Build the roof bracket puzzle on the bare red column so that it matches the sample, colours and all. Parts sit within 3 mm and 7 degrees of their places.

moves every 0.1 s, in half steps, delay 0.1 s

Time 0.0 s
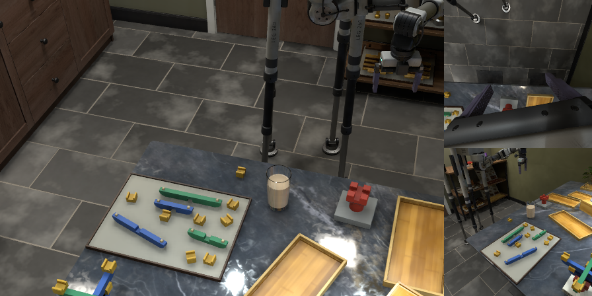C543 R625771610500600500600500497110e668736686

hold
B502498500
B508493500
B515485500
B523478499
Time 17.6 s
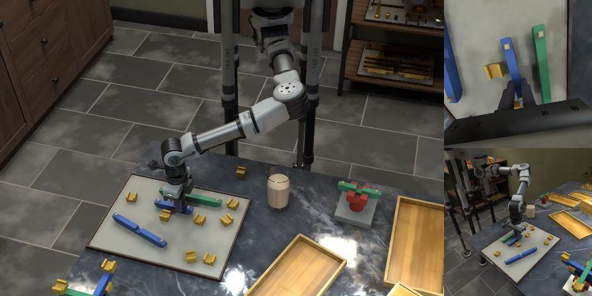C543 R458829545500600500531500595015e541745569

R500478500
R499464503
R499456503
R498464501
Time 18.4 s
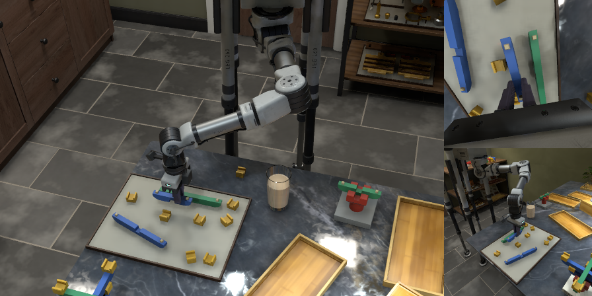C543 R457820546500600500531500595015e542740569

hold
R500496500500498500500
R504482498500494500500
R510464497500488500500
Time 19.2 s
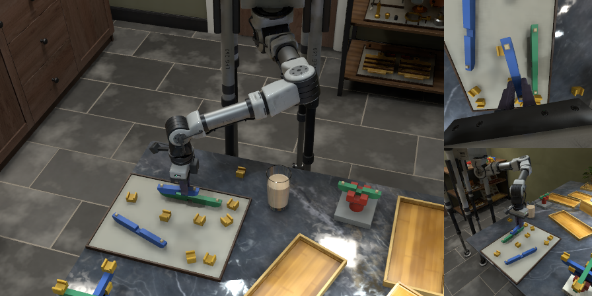C543 R465806543500600500514500599015e548734571

R599454479500468500500
R603460477500468500500
R604464479502468499500e579484536
R605468480502468499500
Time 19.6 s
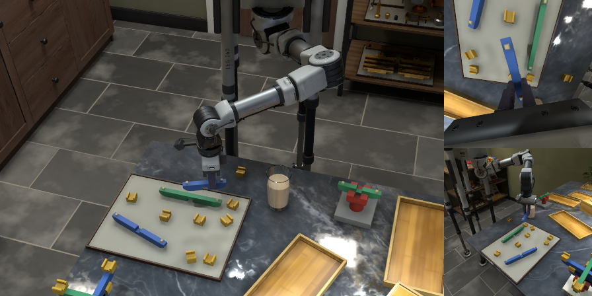C543 R487796539500600499490501599015e565726577

R606472484500468500500
R608472488500468500500
R609476489502468499500
R608480492502468499500
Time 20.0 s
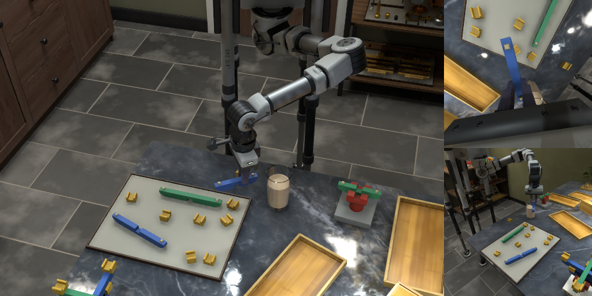C543 R512790536500600500464500593015e585722589

R609484494499468498500
R613486496499468498500
R615492502500468500500
R613498505500468500500
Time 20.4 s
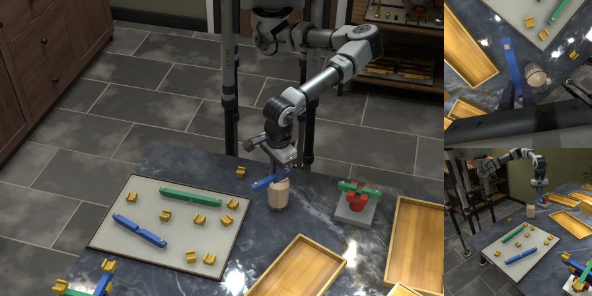C543 R536787535500600500443500582015e597720602

R611502511500468500500
R609506516502468499500
R609512521502468499500
R607516522500468500500
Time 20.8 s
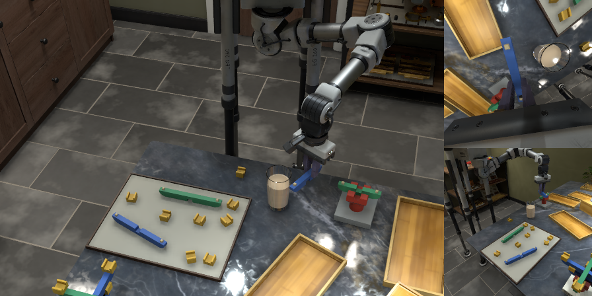C543 R557788538500600500427500568015e605720612

R607518524499468498500
R608520526499470498500
R603526526500470500500
R595534523500472500500
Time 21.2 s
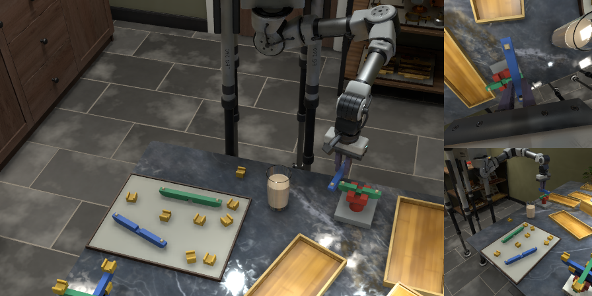C543 R580792544500600500413500549015e612721625

R570542518500482500500
R543546510500490500500
R520536503
R507524501
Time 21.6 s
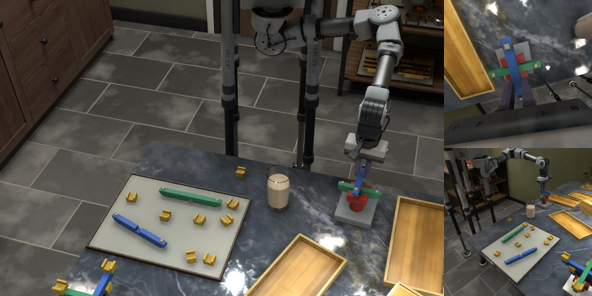C543 R593801547500600500408500538015e616725633

R500510500
hold
hold
R500500500
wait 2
R502506499
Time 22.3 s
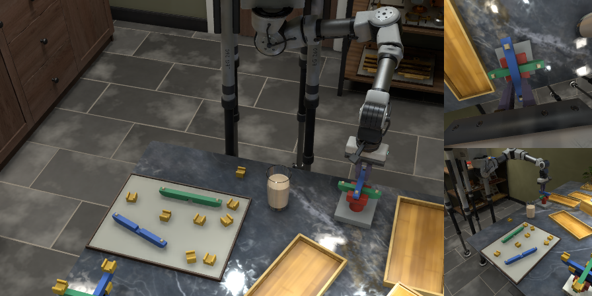C543 R593803547500600500408500538015e617727633

R503514501
R503516501
R501514502
R500508500
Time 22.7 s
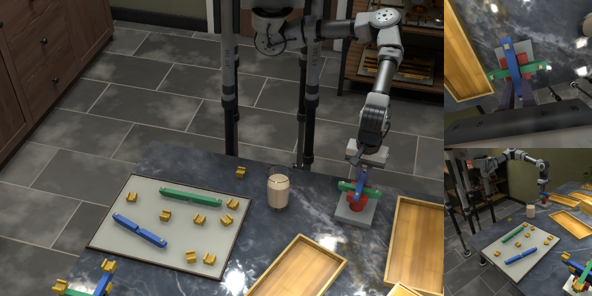C543 R594805547500600500408500538015e617728632

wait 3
R500500500
hold
hold
R500506500
R501512502500498500500
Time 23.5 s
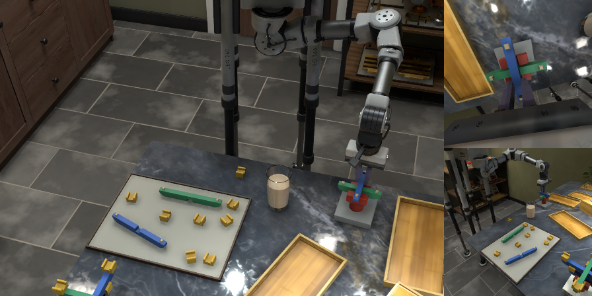C543 R594806547500600500408500538015e617728632

R501516502
R501516502
R502514499
R502508499
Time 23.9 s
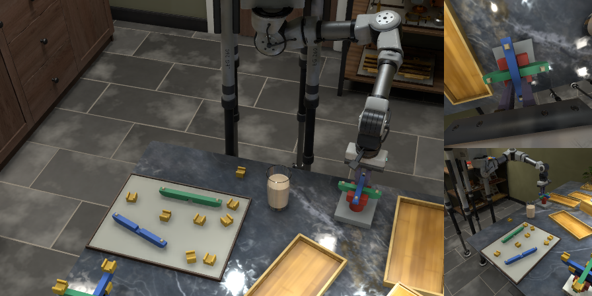C543 R594809547500600500407500538015e617730632

R502504499
hold
hold
R500502500500500500514
R502502499499500498513
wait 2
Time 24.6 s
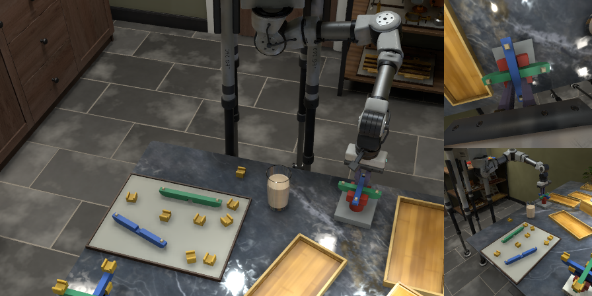C543 R594810547500600500407500538019e618730632

hold
hold
R498490501
R498476501
